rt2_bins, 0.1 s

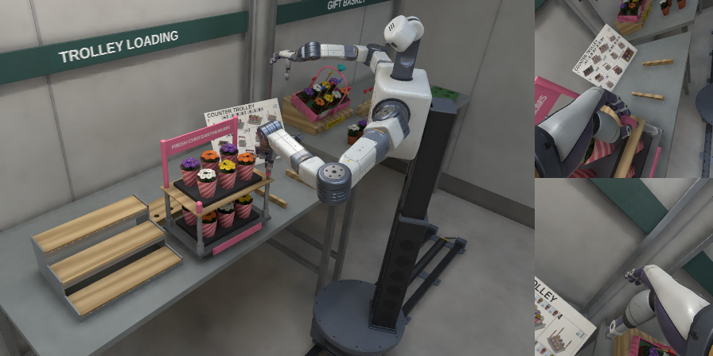R 579 -480 425, 37 -21 -91, 78 -45 43, 96, tips 15 -12 123, 21 106 124, 4 106 125, -13 107 122, -28 104 102. L 469 201 280, 0 1 -100, -29 96 1, 13, tips 14 -33 124, 24 -61 125, 7 -62 125, -10 -43 56, -22 -42 51. Base. Camera 207 1611 1132, 16 -83 -53, -97 -22 6

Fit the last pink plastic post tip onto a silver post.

0 128 128 128 128 128 128 0 128 128 128 128 128 128 128 128 128 128 128 128 128 128 128 128 128 127 128 128 128 254 128 128 128 128 128 128 128 128 128 128 128 128 128 128 128 128 128 128
